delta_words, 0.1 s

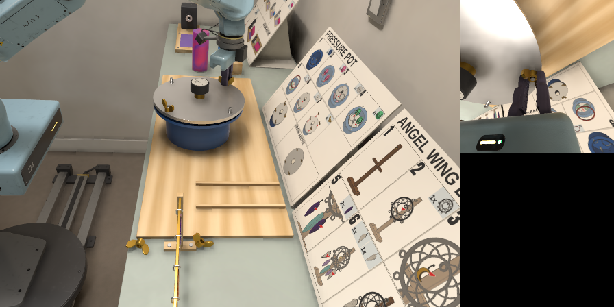R 27 413 875, 1 100 0, 38 0 92, 13. Base. Camera 549, 5 60 79, 100 -8 0

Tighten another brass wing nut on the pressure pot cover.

R right 0 cw 9 close 13 B500500500
